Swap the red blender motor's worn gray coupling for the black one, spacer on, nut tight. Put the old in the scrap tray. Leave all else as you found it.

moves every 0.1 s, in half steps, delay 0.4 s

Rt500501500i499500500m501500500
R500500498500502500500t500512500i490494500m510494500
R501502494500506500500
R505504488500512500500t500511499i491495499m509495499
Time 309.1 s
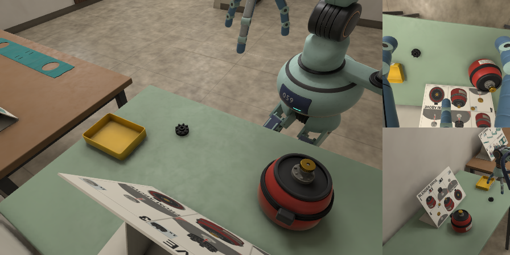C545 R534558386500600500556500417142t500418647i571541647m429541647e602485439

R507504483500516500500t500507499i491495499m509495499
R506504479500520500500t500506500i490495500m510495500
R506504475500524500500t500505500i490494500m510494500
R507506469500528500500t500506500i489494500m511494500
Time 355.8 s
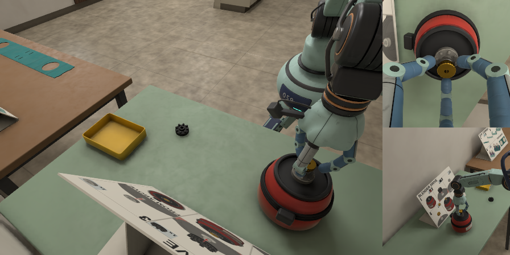C545 R556594317500600500579500561037t500473647i523513646m477513647e587508394

R500500500500606500500
R500502500500604500500
R500502500500604500500
R500500500500604500500
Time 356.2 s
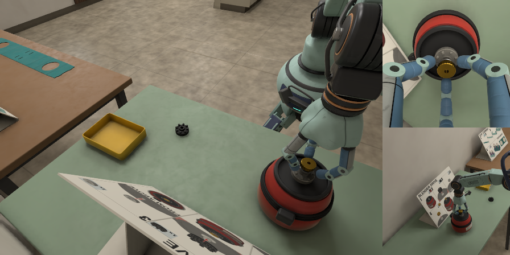C545 R556594317500600500600500503037t500473647i523513646m477513647e587508394

R500500500500606500500
R500500500500606500500
R500500500500606500500
R500500500500606500500
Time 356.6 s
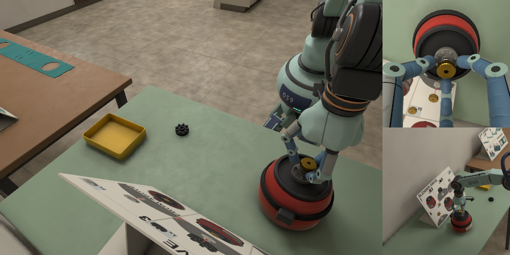C545 R556594317500600500572500431037t500473647i523513646m477513647e587508394

R500500500500606500500
R500500500500606500500
R500500500500606500500
R500500500498604500500
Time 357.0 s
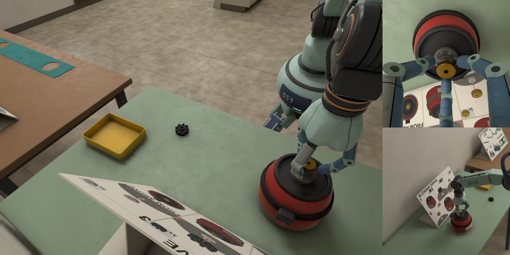C545 R556594317500600500499500400037t500473647i523513646m477513647e587508394

R500500500498606500500
R500500502500606500500
R500500500500606500500
R500500500500606500500
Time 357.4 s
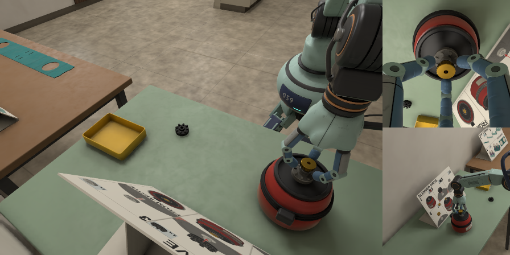C545 R556594317500600500420500439037t500473647i523513646m477513647e587508394

R500500500500606500500
R500500500500606500500
R500500500500606500500
R500500500500602500500
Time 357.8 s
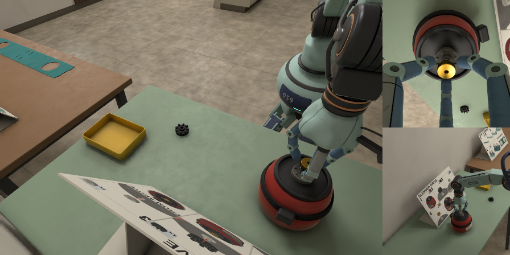C545 R556594317500600500400500505037t500473647i523513646m477513647e587508394

R500500500498588500500
R500500500500576500500
R500500500500564500500
R500500500500550500500
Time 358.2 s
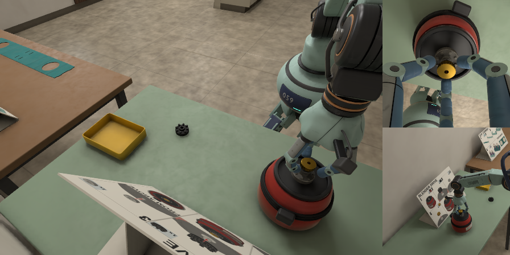C545 R556594317500600501442500582037t500473647i523513646m477513647e587508394

R500500500500536500500
R500500500500522500500
hold
R500500500500502500500
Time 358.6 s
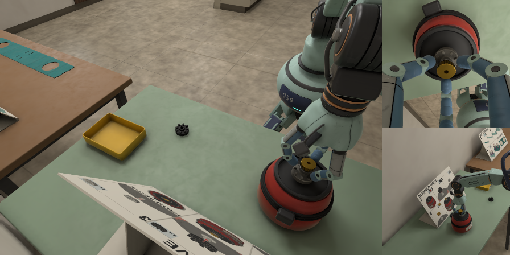C545 R556594317500600500488500599037t500473647i523513646m477513647e587508394

Rt500505500i496498500m505497500
hold
Rt500505500
Rt500505500i496498500m505497500
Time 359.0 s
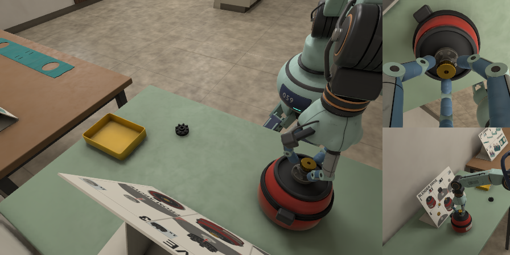C545 R556594317500600500507500600037t500473647i523513646m477513647e587508394

Rt500505500i496498500m505497500
Rt500501500i496498500m501499500
Rt500503499i498499499m504498498
Rt500507497i493496496m509495495
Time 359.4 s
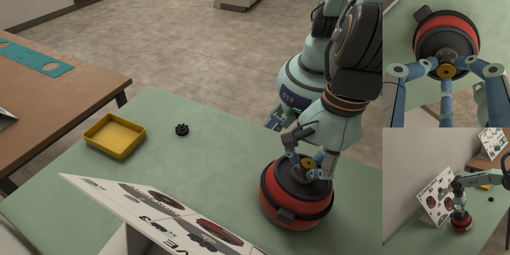C545 R556594317500600500507500600028t500478647i520511646m481511647e587508394

R500500500t500511495i489493494m514492493
Rt500509496i491494496m511494495
R500500500500498500500
R500498500500488500500
R500498500500476500500i491495496
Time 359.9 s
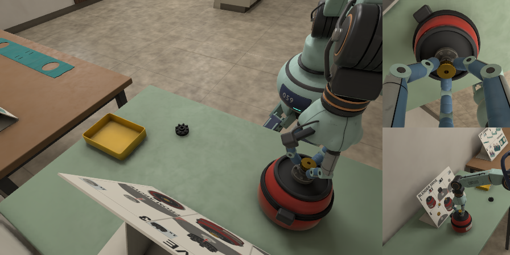C545 R556594317500600500507500600023t500480647i517510646m483510647e587508394

R500498500500464500500
R500498500500452500500
R500500500500436500500
R500498500500422500500
